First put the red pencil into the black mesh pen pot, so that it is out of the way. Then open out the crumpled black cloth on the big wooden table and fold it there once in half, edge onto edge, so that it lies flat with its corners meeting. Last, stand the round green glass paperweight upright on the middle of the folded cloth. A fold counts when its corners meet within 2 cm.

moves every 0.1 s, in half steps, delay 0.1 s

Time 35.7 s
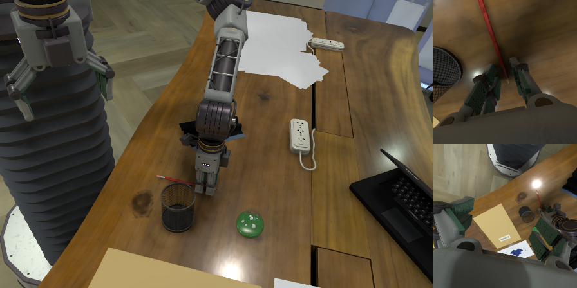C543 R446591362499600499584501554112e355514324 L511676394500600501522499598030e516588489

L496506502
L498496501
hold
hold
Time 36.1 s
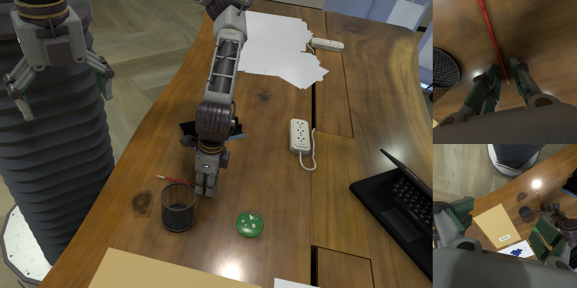C543 R446591362499600499584501554112e355514324 L511677394500600500522500598030e516588489

hold
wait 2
L496496502500500500470
hold
hold
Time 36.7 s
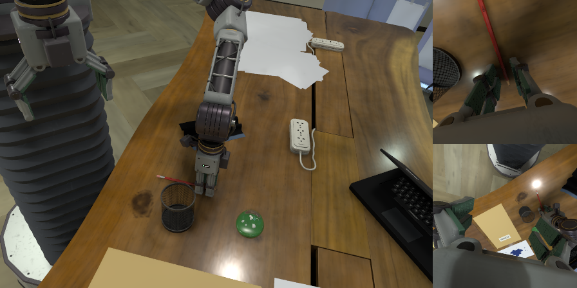C543 R446591362499600499584501554112e355514324 L511677394500600501522499598030e516588489

hold
hold
hold
hold
L497488499
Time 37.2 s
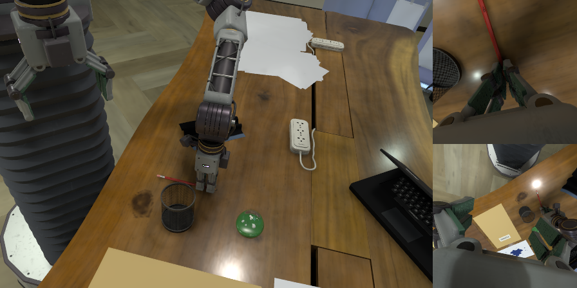C543 R446591362499600499584501554112e355514324 L511677394500600501522499598007e516588489

L497474499
L498458501
L498448501
L498458501
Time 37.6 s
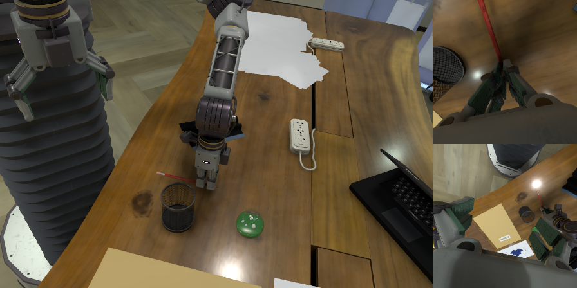C543 R446591362499600499584501554112e355514324 L510672393500600500522500598007e517586490

L498480501
L498494501
hold
hold
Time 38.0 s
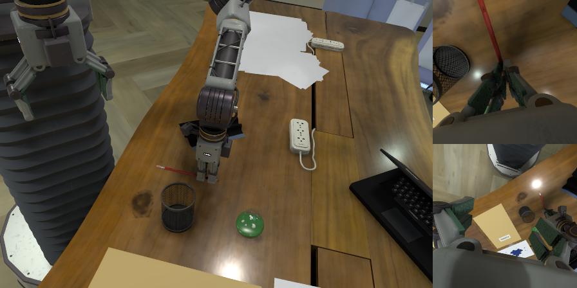C543 R446591362499600499584501554112e355514324 L511667394500600501522499598007e518584491

L498492501499502498500
L498486501495506496500
L498474501490510490500
L500462500485516485500
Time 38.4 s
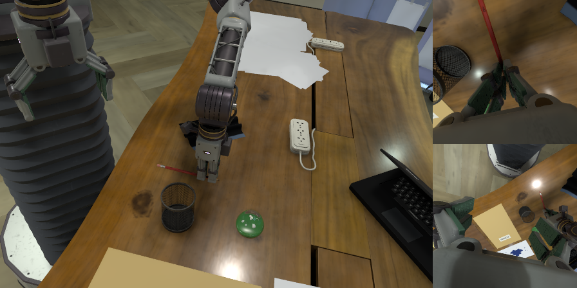C543 R446591362499600499584501554112e355514324 L511665393503600498525501597007e518584491

L497452495481520483500
L493448492479522482500
L491448484478524480500
L488448475479524479500
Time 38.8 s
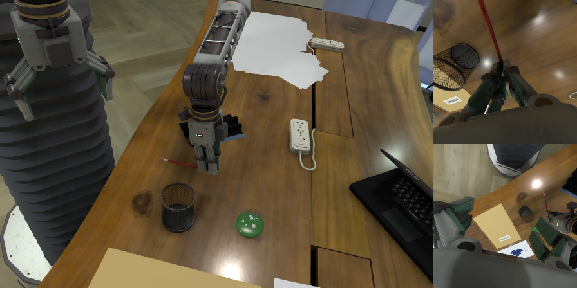C543 R446591362499600499584501554112e355514324 L510655392515597482540511591007e519577498

L484448470479522479500
L483448468478522480500
L483448468478524480500
L483448468478524480500
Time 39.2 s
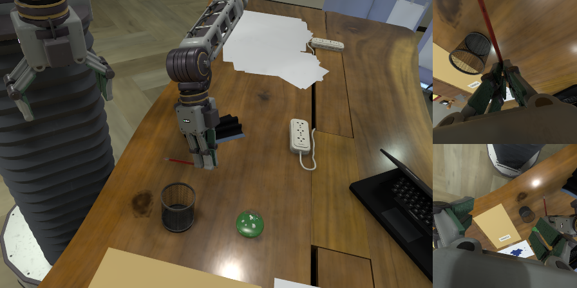C543 R446591362499600499584501554112e355514324 L507642384525588461560517578007e520572502

L481448469479522479500
L481446469479522479500
L483446468478522480500
L482448467478524480500
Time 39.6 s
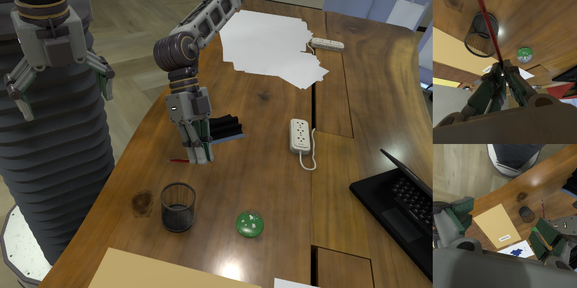C543 R446591362499600499584501554112e355514324 L504632378530578445574518565007e520571503

L482448467478524480500
L483446468478522480500
L481450469478522480500
L481460469478524480500
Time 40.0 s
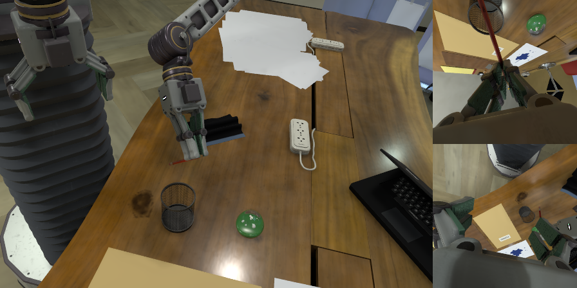C543 R446591362499600499584501554112e355514324 L500620370529561426587515546007e520569504

L481474469478524480500e499502498
L481486469479522479500e500510496
L481492469479522479500
L483496473480522481500
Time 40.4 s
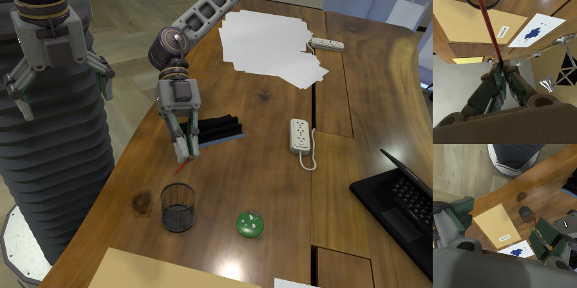C543 R446591362499600499584501554112e355514324 L497617364524546415595507530007e520570504

L484498479483518486500
L488496486488512491500
L490496494494506494500
hold
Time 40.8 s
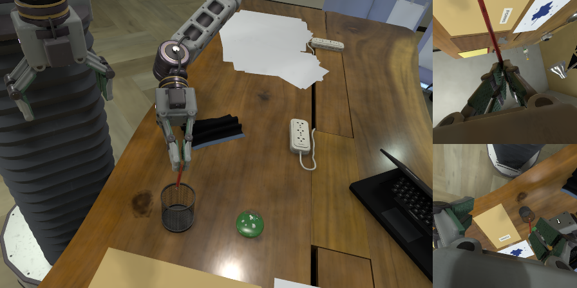C543 R446591362499600499584501554112e355514324 L494617359517535408598500518007e519574504

hold
L498500501
L499508503
L497518504
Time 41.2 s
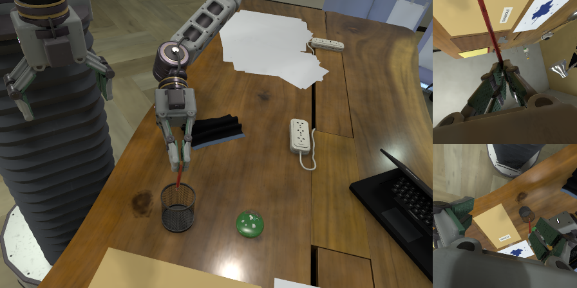C543 R446591362499600499584501554112e355514324 L494617359517535408598500518007e519574504

L495538507
L495556512
L496568514
L496574514499500498500
